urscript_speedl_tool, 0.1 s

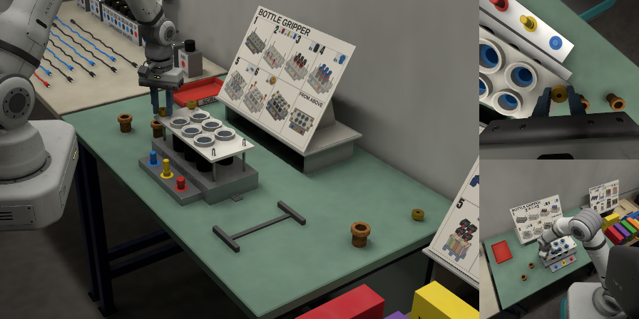R -205 767 1604, 0 100 0, -96 0 29, 28. Base. Camera 1731, 0 50 87, 100 -1 0

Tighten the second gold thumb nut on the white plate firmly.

speedl(in_tool([0.000, 0.000, 0.000, 0.00, 0.00, 0.00]), a=5)
rq_move(254)
set_base([0.000, 0.000, 0.00])
